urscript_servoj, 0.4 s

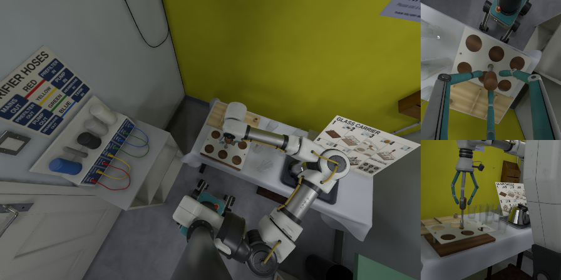R joints 111 17 -87 118 104 -90 12, 455 86 189, 1 0 -100, 1 100 0, 45, tips 0 -29 199, 25 15 199, -25 14 199. Torso joints 256. Base. Camera 134 23 995, 31 18 -93, 48 -88 0
servoj([1.9319, 0.2897, -1.5239, 2.0546, 1.8170, -1.5662, 0.2050])
rq_move(189)
set_thumb([0.000, -0.029, 0.199])
set_index([0.025, 0.015, 0.199])
set_middle([-0.025, 0.014, 0.199])
set_torso([0.256])
set_base([0.000, 0.000, 0.0000])

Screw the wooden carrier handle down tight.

servoj([1.8635, 0.2875, -1.4531, 2.0530, 1.7857, -1.6421, -0.8304])
rq_move(188)
set_torso([0.255])
set_base([0.000, 0.000, 0.0003])
